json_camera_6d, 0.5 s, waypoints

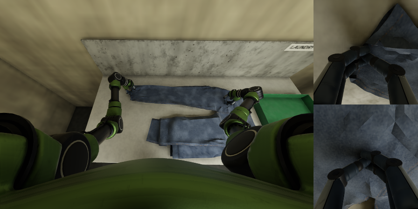R 604 -20 917, 0 45 89, 66 67 -34, 0, tips 0 1 142, 12 -1 145, -12 1 144. L -234 -111 964, 0 45 89, 89 -40 20, 0, tips 0 1 142, 12 0 144, -12 -1 144. Base. Head 0 63. Camera 826, 0 -45 -89
{"right": {"position": [0.604, -0.020, 0.917], "rotation": [0.754, -0.589, 0.292, 0.657, 0.672, -0.341], "gripper": 0.000, "thumb": [0.000, 0.001, 0.142], "index": [0.012, -0.001, 0.145], "middle": [-0.012, 0.001, 0.144]}, "left": {"position": [-0.234, -0.111, 0.964], "rotation": [-0.452, -0.794, 0.407, 0.892, -0.404, 0.203], "gripper": 0.000, "thumb": [0.000, 0.001, 0.142], "index": [0.012, 0.000, 0.144], "middle": [-0.012, -0.001, 0.144]}, "base": [0.000, 0.000, 0.000], "head": [0.001, 1.100]}

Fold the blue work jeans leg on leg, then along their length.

{"right": {"position": [0.604, -0.024, 0.907], "rotation": [0.754, -0.587, 0.294, 0.657, 0.672, -0.343], "gripper": 0.000, "thumb": [0.000, 0.018, 0.132], "index": [0.012, -0.016, 0.136], "middle": [-0.012, -0.013, 0.137]}, "left": {"position": [-0.240, -0.116, 0.954], "rotation": [-0.466, -0.789, 0.401, 0.885, -0.413, 0.216], "gripper": 0.000, "thumb": [0.000, -0.017, 0.132], "index": [0.012, 0.014, 0.136], "middle": [-0.012, 0.013, 0.136]}, "base": [0.000, 0.000, 0.000], "head": [0.001, 1.099]}
